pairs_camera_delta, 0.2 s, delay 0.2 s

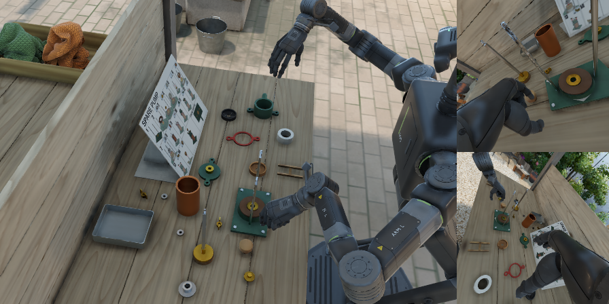R 210 -293 1571, -12 74 66, -65 44 -62, 96, tips 15 -12 123, 21 106 124, 4 106 125, -13 107 122, -28 104 102. L 142 221 1397, -9 68 73, 99 -1 13, 31, tips 15 -16 125, 15 -80 125, 6 -44 74, -10 -40 66, -22 -39 59. Base. Camera 2000, 6 -70 -71

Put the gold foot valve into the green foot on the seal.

R: position x=+0 y=+0 z=+0 thumb thumb_x=+0 thumb_y=+0 thumb_z=+0 index index_x=+0 index_y=+0 index_z=+0 middle middle_x=+0 middle_y=+0 middle_z=+0 ring ring_x=+0 ring_y=+0 ring_z=+0 little little_x=+0 little_y=+0 little_z=+0 | L: position x=-46 y=+52 z=-75 rotation rx=-4.5 ry=+0.5 rz=-1.3 grip=-10 thumb thumb_x=+0 thumb_y=-3 thumb_z=+0 index index_x=+0 index_y=+8 index_z=+0 middle middle_x=+0 middle_y=+0 middle_z=+1 ring ring_x=+0 ring_y=+0 ring_z=+1 little little_x=+0 little_y=+0 little_z=+0 | base forward=+0 left=+0 turn_left=+0.0
